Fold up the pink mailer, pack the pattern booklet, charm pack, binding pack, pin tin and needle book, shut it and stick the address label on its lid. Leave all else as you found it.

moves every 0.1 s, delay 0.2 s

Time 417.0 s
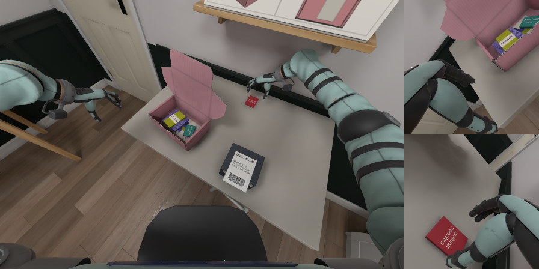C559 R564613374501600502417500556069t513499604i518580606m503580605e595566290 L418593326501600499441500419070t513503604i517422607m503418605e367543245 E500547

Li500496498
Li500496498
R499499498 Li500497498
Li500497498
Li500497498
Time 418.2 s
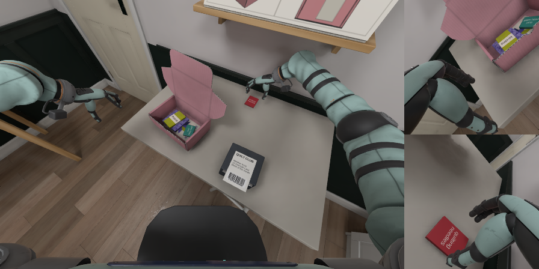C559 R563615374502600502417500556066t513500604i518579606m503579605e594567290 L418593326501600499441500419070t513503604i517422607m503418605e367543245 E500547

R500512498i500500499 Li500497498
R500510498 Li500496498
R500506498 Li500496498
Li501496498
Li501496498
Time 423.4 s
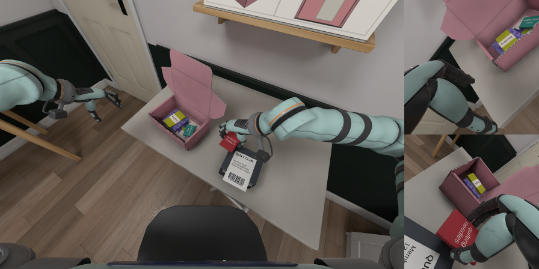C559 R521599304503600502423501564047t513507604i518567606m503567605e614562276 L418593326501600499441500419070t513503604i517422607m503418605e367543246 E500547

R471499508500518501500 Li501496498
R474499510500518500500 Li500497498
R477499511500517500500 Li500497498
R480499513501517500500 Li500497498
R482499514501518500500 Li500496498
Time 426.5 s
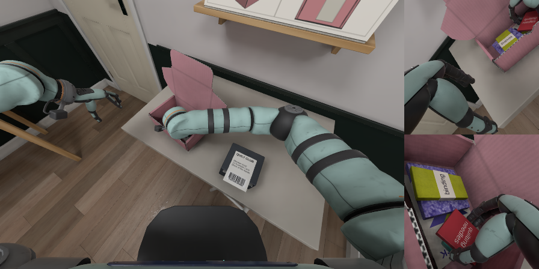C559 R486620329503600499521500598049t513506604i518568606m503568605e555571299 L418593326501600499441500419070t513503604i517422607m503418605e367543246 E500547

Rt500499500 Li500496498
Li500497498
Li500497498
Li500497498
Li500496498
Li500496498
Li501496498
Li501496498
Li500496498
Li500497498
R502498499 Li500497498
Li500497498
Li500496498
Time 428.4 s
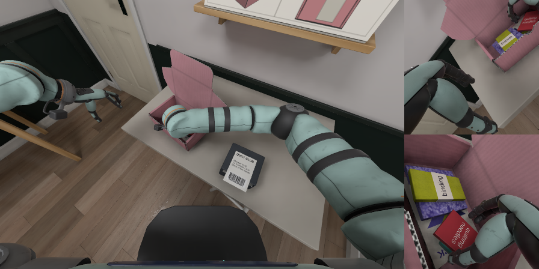C559 R486617329503600499521501598061t513502604i518575606m503576605e555570299 L418593326501600499441500419070t513503604i517422607m503418605e367543245 E500547

R508469489500492500500 Li500496498
R512481485500487499500 Li500496498
R514490483500483500500 Li500496498
R516494482500482500500 Li500496498
R517496481499483499500 Li500496498
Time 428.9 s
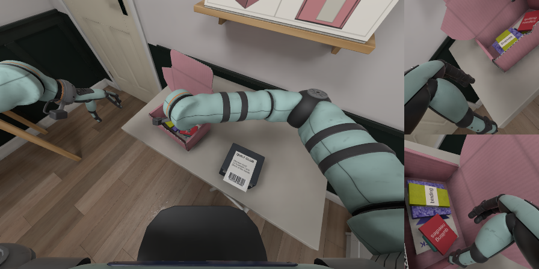C559 R489601324503600500505500600061t513502604i518576606m503576605e561561302 L418593326501600499441500419070t513503604i517422607m503418605e367543245 E500547

R518497482499483500500 Li500496498
R518497482500482500500 Li501497498
R518497482500482500500 Li501497498
R519497483499483500500 Li500497498
R519496483499483500500 Li500496498
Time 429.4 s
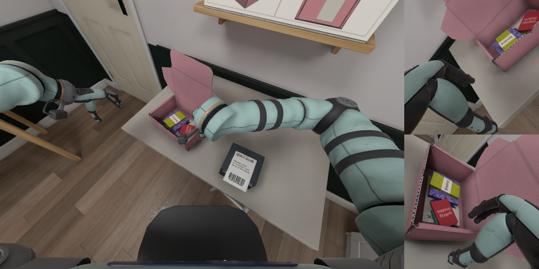C559 R498599314503600501471500596061t513502604i518576606m503576605e578564298 L418593326501600499441500419070t513503604i517422607m503418605e367543245 E500547

R520497484500482500500 Li500496498
R524498487500482499500 Li500496498
R528499489499483499500 L503498496i500496498
R529498490499483500500 L506497492i500497498
R532497493500483500500 L508496488i500497498
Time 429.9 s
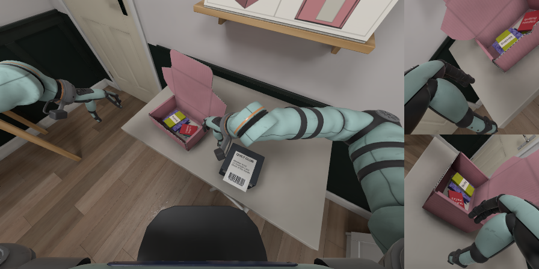C559 R509598306503600502440500580061t513502604i518576606m503576605e595566290 L418593326501600499441500419070t513503604i517422607m503418605e367543245 E500547

R536496499500485500500 L509497486i501497498
R541495506499487500500e537486464 L509497486i501496498
R546495512499489500500 L509497487i500496498
R548493512 L509497487i500496498
R549490508500504500500 L509497487i500496498
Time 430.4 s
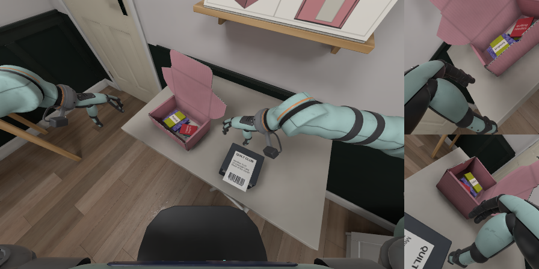C559 R529597306502600502420501560061t513502604i518576606m503576605e617560273 L422592320501600499441500419070t513503604i518422607m503418605e366539243 E500547

R549487505500512500500 L509496487i500496498
R549485503500516499500 L509496486i500497498
R550486502500517499500 L509497486i500497498
R550487501500517499500 L508497487i500497498
R540490500500514499500 L506497489i500496498
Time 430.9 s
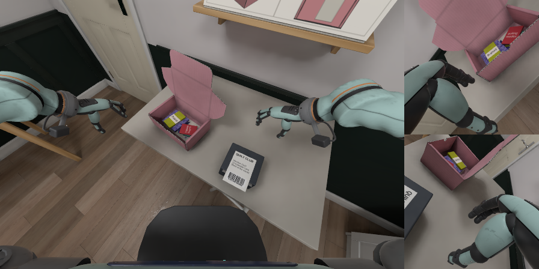C559 R553591310502600502428500569061t513502604i518576606m503576605e630542250 L427591314501600499441500419070t513503604i517422607m503418605e366533240 E500547

R520494500500507500500 Li501496498
L500499498501500500500i501496498
Li500496498
Li500496498
Li500497498
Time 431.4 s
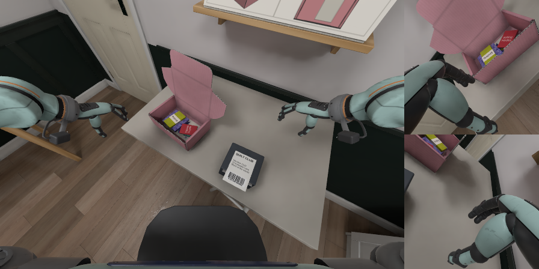C559 R570588311502600501443500582061t513502604i518576606m503576605e631526237 L429591310501600500441501419070t513503604i518422607m503418605e367530239 E500547

Li500497498
R499499498 Li500497498
Li500496498
L500498499i500496498
Li501496498
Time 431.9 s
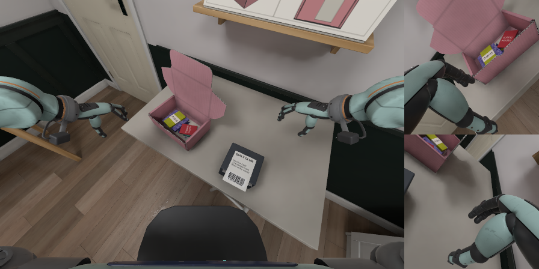C559 R569588311502600501443500582061t513502604i518576606m503576605e630527238 L429591310501600500441500419070t513503604i517422607m503418605e367530239 E500547

Li501496498
Li500496498
Lt500501500i500496498
Lt500503500i500493498m500498501
Lt500506499i500491497m500495500
Lt500506499i500490497m500493500
Lt500505499
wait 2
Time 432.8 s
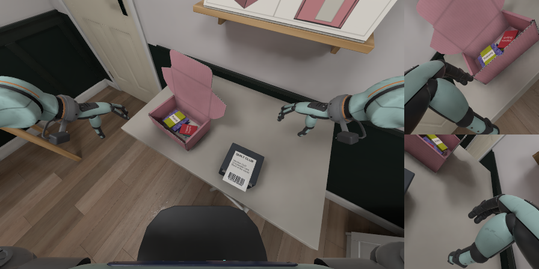C559 R569588311502600501443500582061t513502604i518576606m503576605e630527237 L429590310501600500441500419081t513509604i517416606m503412605e367530239 E500547

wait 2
Ri500501500
Rt500497500i500505500m500502500
Rt500493500i500509500m500507501
Rt500489499i500509499m500511500
Rt500490499i500508499m500511500
Ri500505499
hold
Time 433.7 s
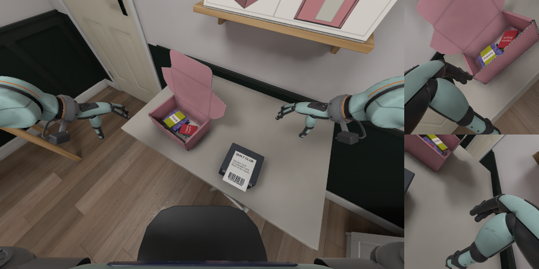C559 R569588311502600501443500582075t512495604i518584605m503583606e630527237 L429590310501600500441500419081t513511603i517414605m503411605e367530239 E500547

hold
hold
R500498499 L500497498
R499493499e501501502 L500492498e499499499
R499485499501500500500e502497500 L500484498e498497499
R500477498e503493499 L500476498501500500500e498493498
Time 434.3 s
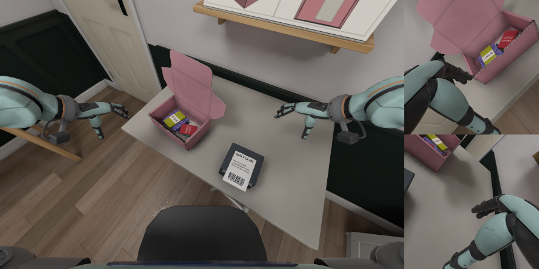C559 R569588311502600501443500582080t512489603i518589604m503589605e630527237 L429590310501600500441500419081t513511603i517414605m503411605e367529238 E500547

R501472497e503491499 L499472497e498491498
R501473498e502491500 L499473498e498492499
R500477499e501492501 L500477499e499492501
R500481501e501493502 L500481500e500492501
R500481501e500492502 L500481501e500490501
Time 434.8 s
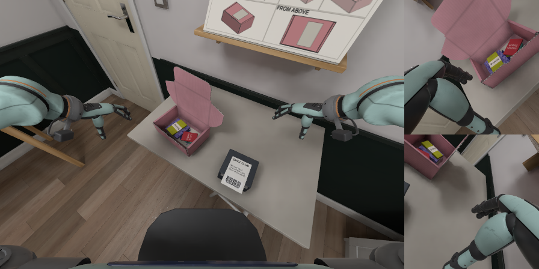C556 R569588317502600502443500582080t512489603i518589604m503589605e631534243 L429590316501600501441501419081t513511603i517414605m503411605e366536244 E500547

R500481500e500490501 L500481500e501488501
R500486499e500492502 L500486499499499500500e501491501
Re500497502 Le500496503
R500499499499500500500 L500499499500500500500
hold
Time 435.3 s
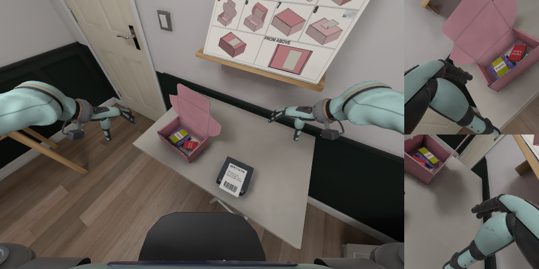C553 R569591324502600502443500582080t512489603i518589604m503589605e632541249 L429593323501600500442501419081t513511603i517414605m503411605e366543250 E500547

L500498500
hold
hold
B500501499
B500507494
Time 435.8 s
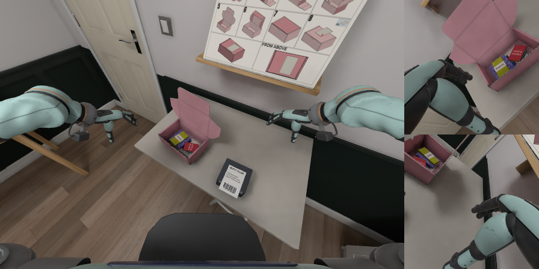C553 R569594325502600501443501582080t512489603i518589604m503589605e632543250 L429596324501600500442500419081t513511603i517414605m503411605e366545251 E500547

B501516486
B501524477
B502533470
B503541463
B503548456
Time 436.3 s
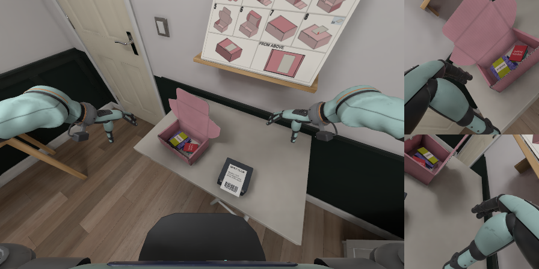C553 R568594325502600501443500582080t512489603i518589604m503589605e630544251 L429595324501600500442500419081t513511603i517414605m503411605e365545251 E500547

B504555450
B505559446
B505563443
B505566440
B506567439
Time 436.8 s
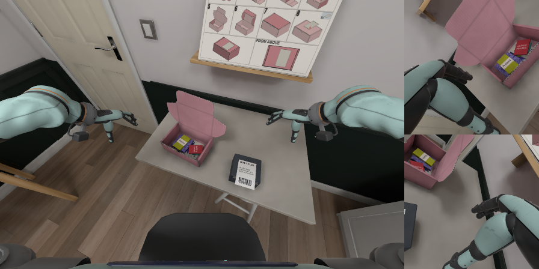C553 R569593325502600501443500582080t512489603i518589604m503589605e628544248 L429595324501600500442500419081t513511603i517414605m503411605e363545255 E500547

B506567439
B506566440
B505563442
B505560445
B505555450
